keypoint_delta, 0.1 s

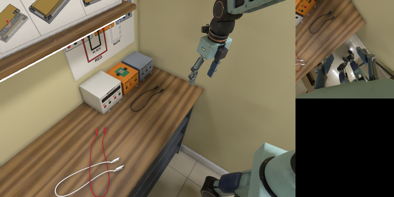R 234 499 579, -3 100 6, 87 0 49, 90. Camera 761, 2 74 67, 100 -2 0

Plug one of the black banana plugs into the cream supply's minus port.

R468538530508500539490500484
